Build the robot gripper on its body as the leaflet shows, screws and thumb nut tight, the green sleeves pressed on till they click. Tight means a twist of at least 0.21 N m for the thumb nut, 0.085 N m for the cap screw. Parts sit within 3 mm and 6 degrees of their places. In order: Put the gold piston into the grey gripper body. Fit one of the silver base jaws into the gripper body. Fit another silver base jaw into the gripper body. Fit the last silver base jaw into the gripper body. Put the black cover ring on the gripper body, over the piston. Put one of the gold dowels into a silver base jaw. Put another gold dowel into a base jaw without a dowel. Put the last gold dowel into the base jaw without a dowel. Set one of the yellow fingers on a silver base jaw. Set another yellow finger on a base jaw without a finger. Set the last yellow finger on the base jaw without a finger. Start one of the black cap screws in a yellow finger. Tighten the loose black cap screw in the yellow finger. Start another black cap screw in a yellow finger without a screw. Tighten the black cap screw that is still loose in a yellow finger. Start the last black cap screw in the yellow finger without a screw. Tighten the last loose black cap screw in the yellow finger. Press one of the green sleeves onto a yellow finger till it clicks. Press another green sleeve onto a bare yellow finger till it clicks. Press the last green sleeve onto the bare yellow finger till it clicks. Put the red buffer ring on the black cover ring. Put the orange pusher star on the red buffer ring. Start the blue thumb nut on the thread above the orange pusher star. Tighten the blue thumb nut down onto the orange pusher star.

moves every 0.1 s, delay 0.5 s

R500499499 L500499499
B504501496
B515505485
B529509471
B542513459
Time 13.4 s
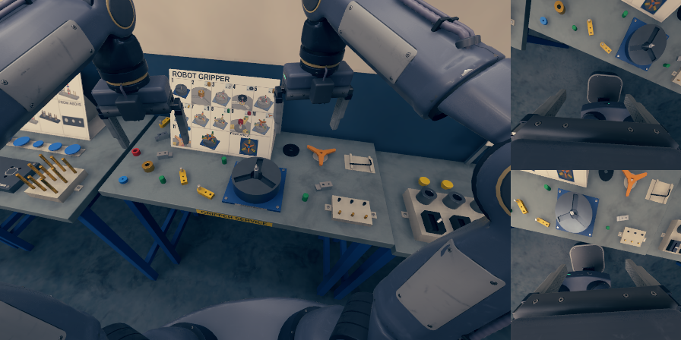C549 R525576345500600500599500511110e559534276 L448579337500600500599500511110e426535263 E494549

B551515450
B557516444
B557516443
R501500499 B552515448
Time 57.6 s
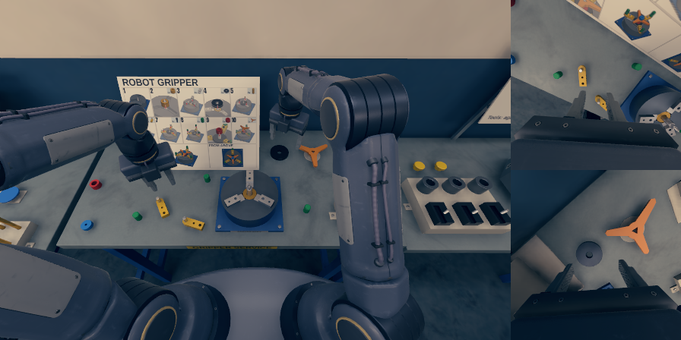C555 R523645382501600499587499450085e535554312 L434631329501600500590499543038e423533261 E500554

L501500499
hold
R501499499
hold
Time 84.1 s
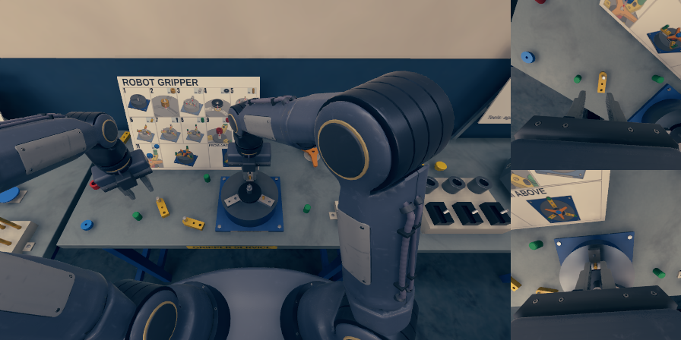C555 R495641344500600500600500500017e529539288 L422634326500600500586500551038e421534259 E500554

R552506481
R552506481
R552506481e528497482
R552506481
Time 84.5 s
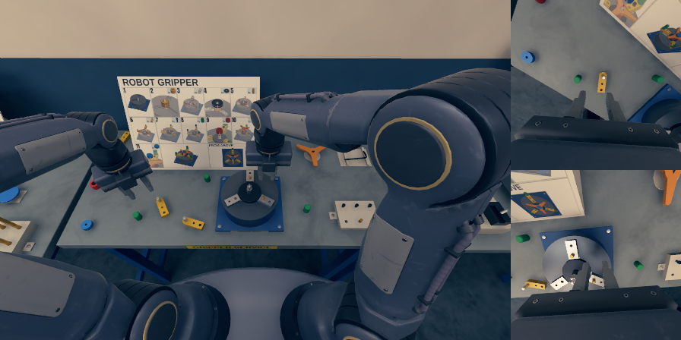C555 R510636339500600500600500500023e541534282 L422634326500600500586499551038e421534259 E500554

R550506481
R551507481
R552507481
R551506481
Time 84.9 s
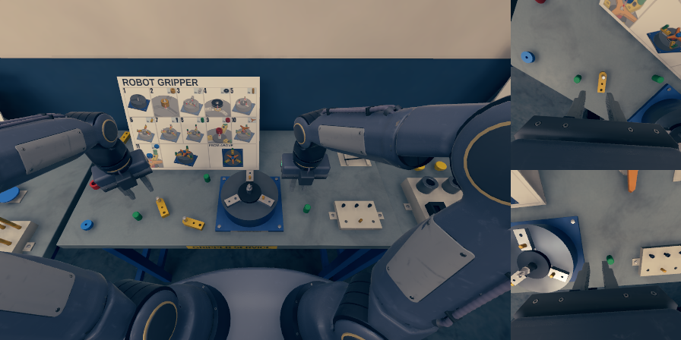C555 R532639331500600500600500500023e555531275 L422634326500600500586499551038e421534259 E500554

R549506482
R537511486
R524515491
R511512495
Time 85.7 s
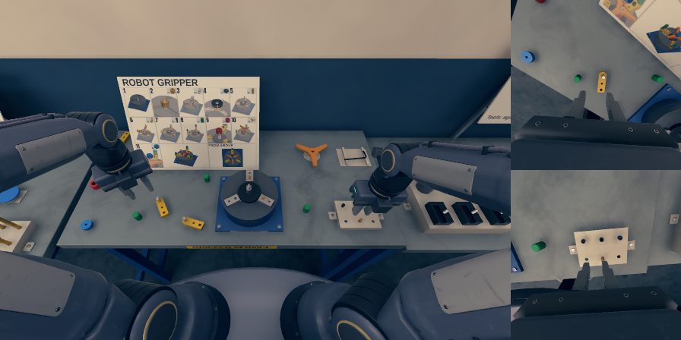C555 R573646317499600500600501500023e574533261 L422634326500600500586500551038e421534260 E500554

hold
hold
R499499499
hold
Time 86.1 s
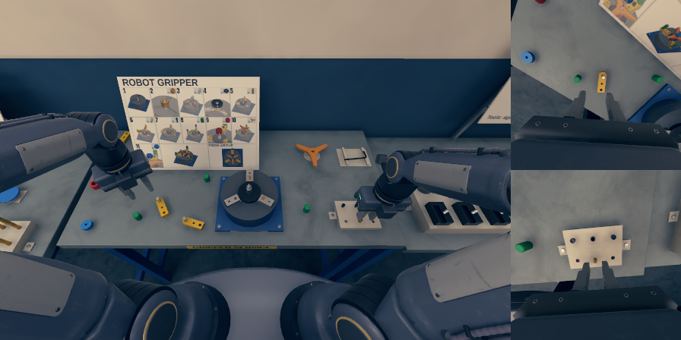C555 R576650316500600500600500500023e573533264 L422634326500600500586500551038e421534259 E500554

R499500499
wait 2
R500507499
R500514499
R500516499
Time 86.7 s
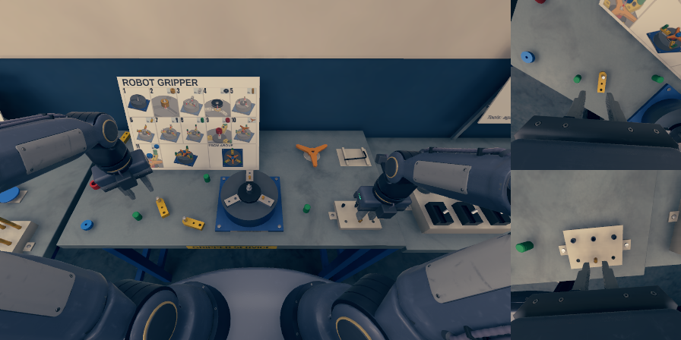C555 R576649316500600500600500500023e573533264 L422634326500600500586500551038e421534259 E500554

R500513500
R500508499
hold
hold
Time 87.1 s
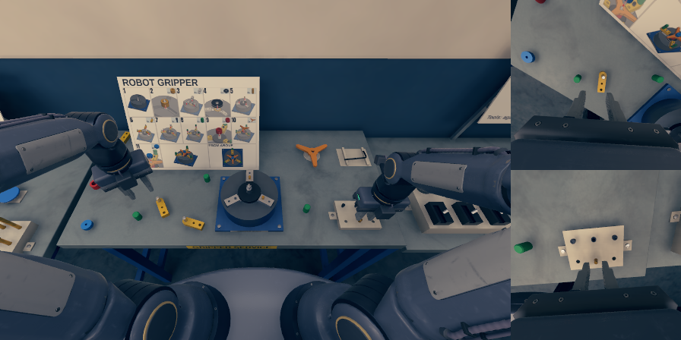C555 R576652316500600500600500500023e573533265 L422634326500600500586500551038e421534259 E500554

R500499499501500500478
hold
R500500499500500500500
hold
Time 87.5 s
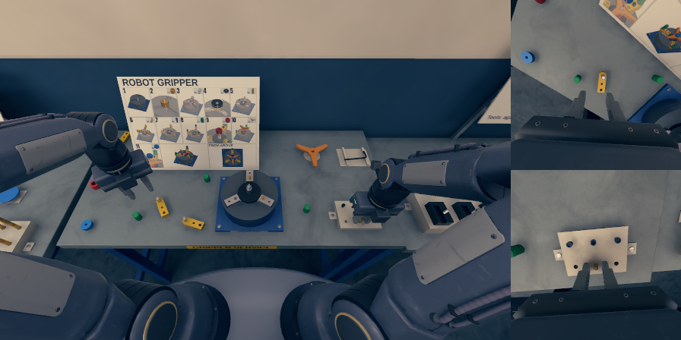C555 R576656316500600500600500500023e570533272 L422634326500600500586500551038e421534259 E500554

hold
hold
hold
hold
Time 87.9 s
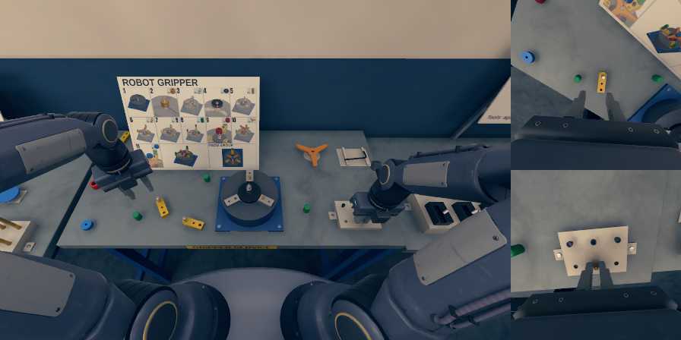C555 R576656316500600500600500500008e570533272 L422634326500600500586500551038e421534259 E500554

R500485499
R497471499
R483466500
R467470503
R454479506
R448488506
R445492506
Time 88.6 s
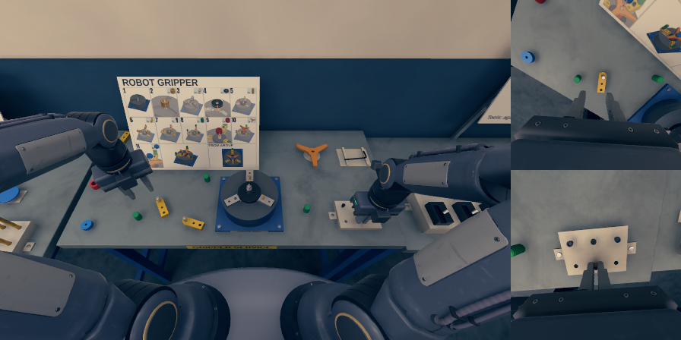C555 R576654316500600500600500500007e571533269 L422634326500600500586500551038e421534259 E500554

R444492506e475495515
R444492506
R446492506
R446492506
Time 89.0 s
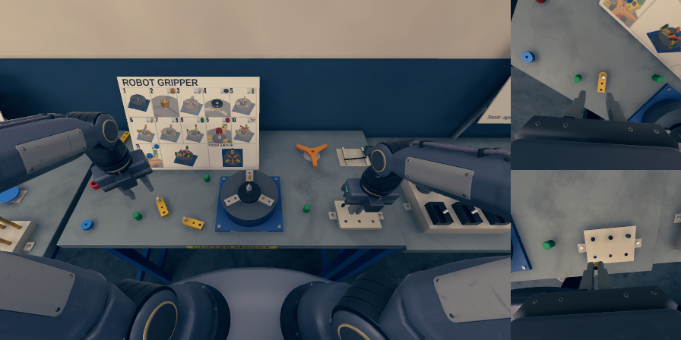C555 R564642318501600500600499500007e575533259 L422634326500600500586500551038e421534260 E500554

R446492507
R446493506
R446493506
R446492506
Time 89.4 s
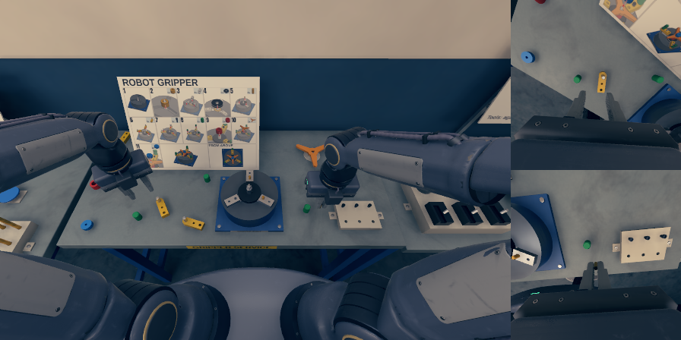C555 R540639320501600500600499500007e565531265 L422634326500600500586500551038e421534259 E500554

R447492506
R447494506
R452498505e465508508
R466508504e470508508
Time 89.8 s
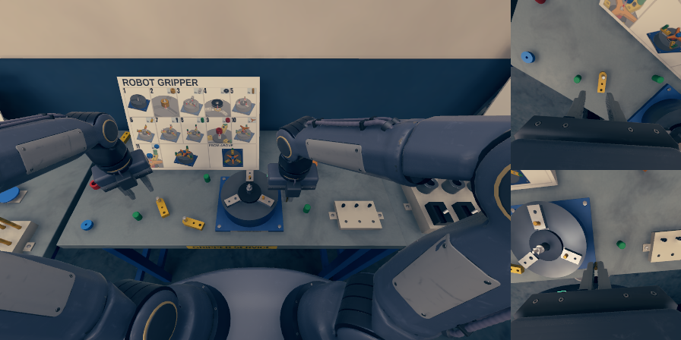C555 R517636323501600500600499500007e552530271 L422634326500600500586500551038e421534259 E500554

R483517502
R495516500
R500508499
hold
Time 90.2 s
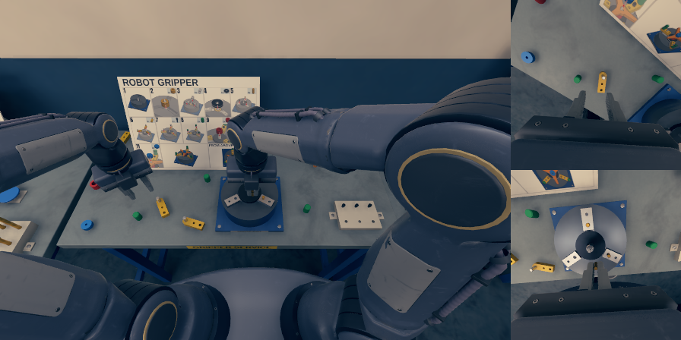C555 R494633326501600500600499500007e537532276 L422634326500600500586500551038e421534259 E500554

R502500499
hold
hold
hold
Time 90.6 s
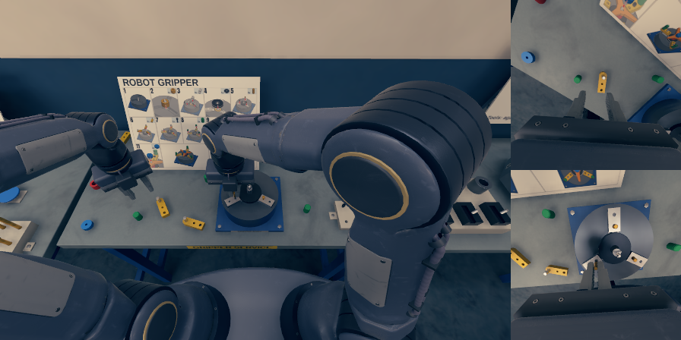C555 R484638327500600500600500500007e528535279 L422634326500600500586500551038e421534259 E500554

hold
hold
R502500499
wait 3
R501500499
R501502499
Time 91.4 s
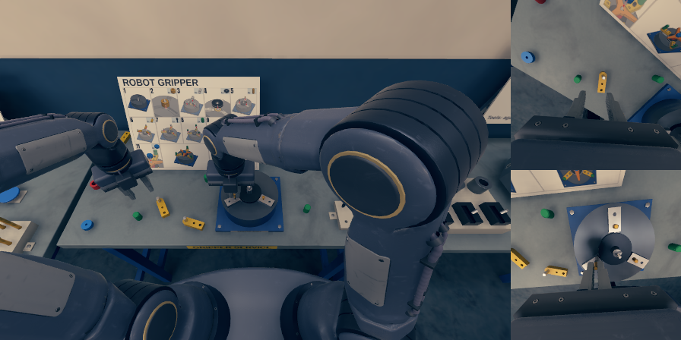C555 R485639327500600500600500500007e528536279 L422634326500600500586499551038e421534259 E500554

R501503499
R501503499
R501502499
R501502499
R500503499
R501503499
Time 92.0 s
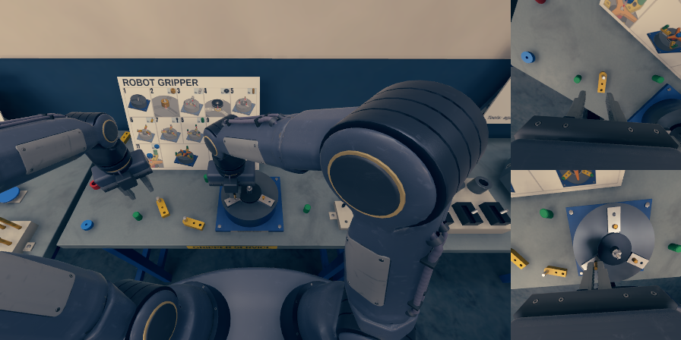C555 R485639327500600500600500500007e528536279 L422634326500600500586499551038e421534259 E500554

R501504499
R501504499
R501503499
R501501499
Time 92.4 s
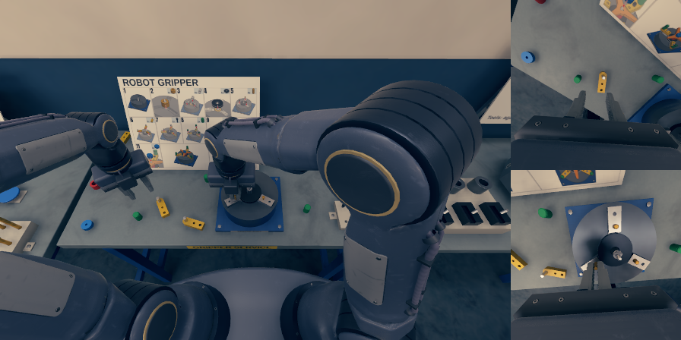C555 R485641327500600500600500500007e527536279 L422634326500600500586499551038e421534259 E500554

hold
hold
R501500499500500500510
hold
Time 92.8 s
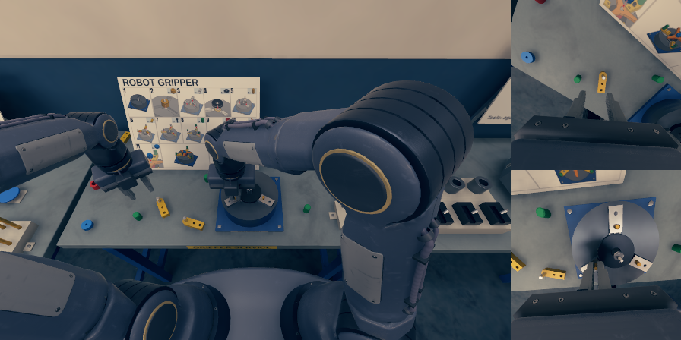C555 R485643327500600500600500500007e526536280 L422634326500600500586499551038e421534259 E500554

hold
hold
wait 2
R501491499 L505500499
R502476499 L512501499
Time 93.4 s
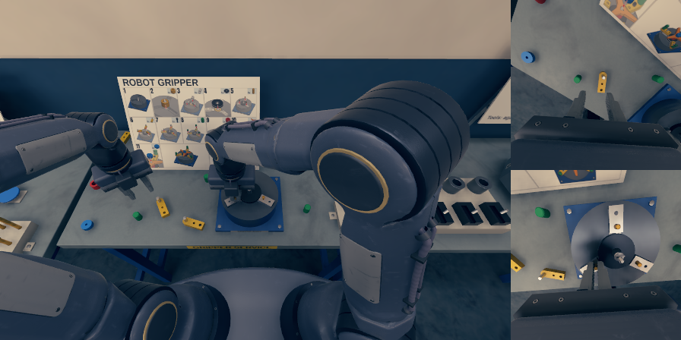C555 R485643327500600500600500500007e526537280 L422634326500600500586499551038e421534259 E500554

R512467499500495500500 L515509499
R527466500500487500500 L513523499
R542478500500481500505 L509531499
R550494499500478500500 L505530499
R553505499500476500500 L502522499
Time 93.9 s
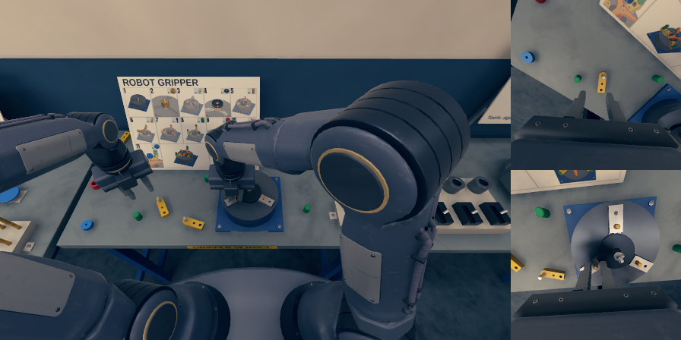C555 R485642327500600500600500500017e527536280 L423634326500600500586499551038e421534259 E500554

R554510499500475500500 L501513499
R553512499500476499500 L500504499
R554513499500475499500
R554512499500475500500
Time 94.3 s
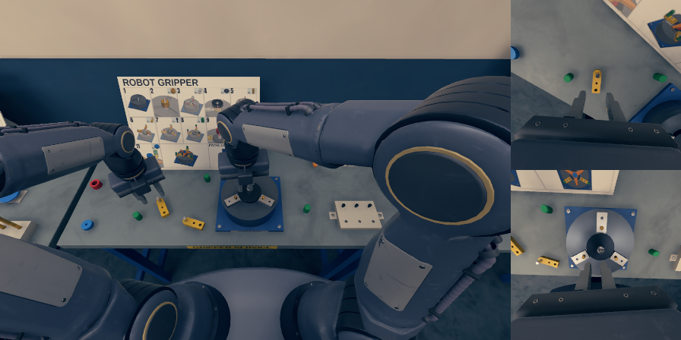C555 R495630327500600500599500517017e540532276 L428643326500600500586500551038e423534266 E500554

R554512499500475500500
R553512499501476500500 L501500499
R553512499501476499500
R553512499500475499500
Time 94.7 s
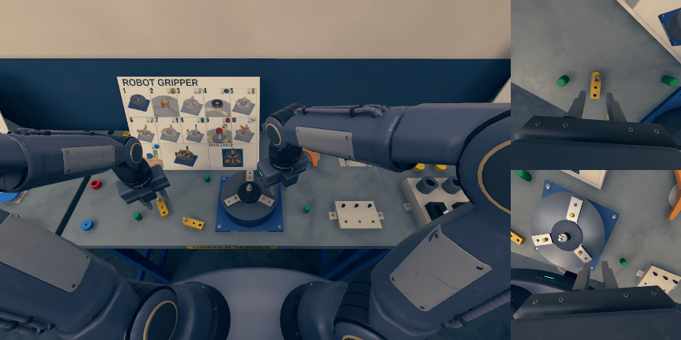C555 R517633327500600500587500550022e555531274 L428650326500600500586500551038e423535271 E500554

R553512499500475499500
R545513499500479499500
R532517499500485500500
R518516500500491500500
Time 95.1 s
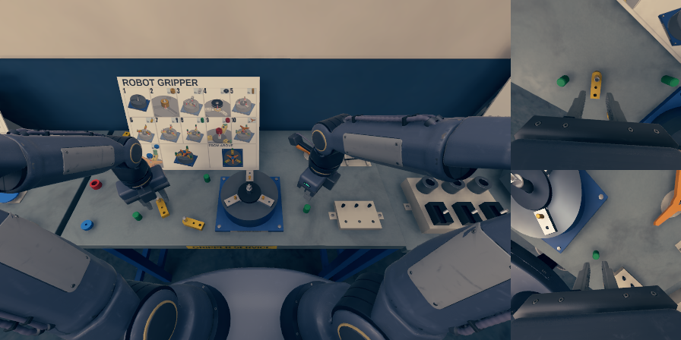C555 R540639328499600500563501578022e566532271 L428650326500600500586499551038e423535271 E500554

R506510500
R501504499 L500499499
R500501499
hold
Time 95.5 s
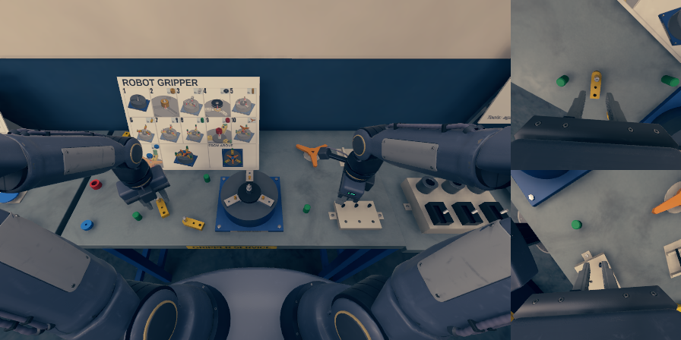C555 R561644328500600500533500594022e572533270 L428650326500600500586500551038e423535271 E500554

hold
hold
hold
hold
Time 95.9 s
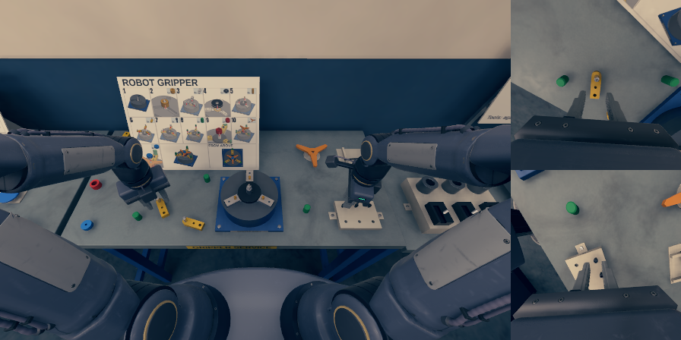C555 R566649328500600500525500597022e572534274 L428650326500600500586500551038e423535271 E500554

R499499499 L499500499
R498499499
hold
R500500499
hold
L500501499
L500508499
